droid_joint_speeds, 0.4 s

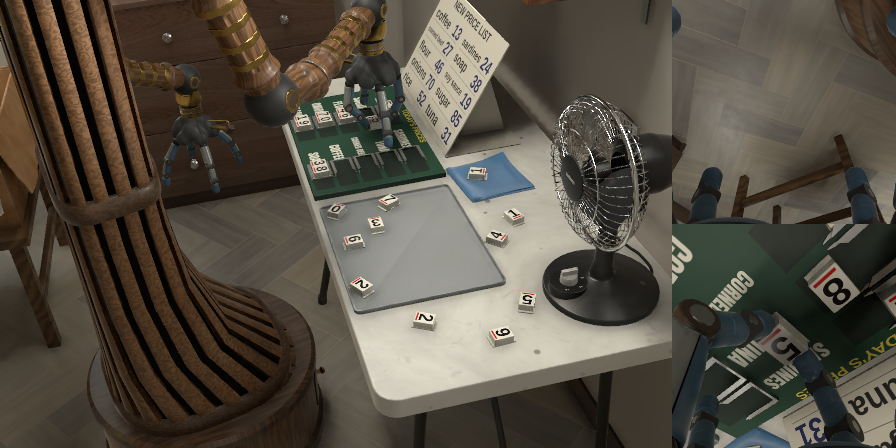R joints 1 13 -36 89 7 -100 49, 555 16 801, 0 -1 -100, 97 -23 0, 30, tips 0 -25 178, 116 0 177, 0 25 178, -115 0 177. L joints -1 -30 23 89 13 -62 65, 198 419 567, 0 0 -100, 0 -100 0, 195, tips 0 110 179, 110 0 179, 0 -110 179, -110 0 179. Torso joints 508. Base. Camera -242 -1572 1774, 31 75 -58, 90 -44 -8

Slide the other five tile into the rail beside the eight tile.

[-0.13, 0.10, -0.02, -0.21, 0.04, 0.12, 0.16, 0.92, 0.000, 0.000, 0.000, 0.000, 0.000, 0.000, 0.000, 0.000, 0.000, 0.000, 0.000, 0.000, 0.00, 0.00, 0.00, 0.00, 0.00, 0.00, 0.00, 0.00, 0.000, 0.000, 0.000, 0.000, 0.000, 0.000, 0.000, 0.000, 0.000, 0.000, 0.000, 0.000, 0.000, 0.000, 0.000, 0.000]
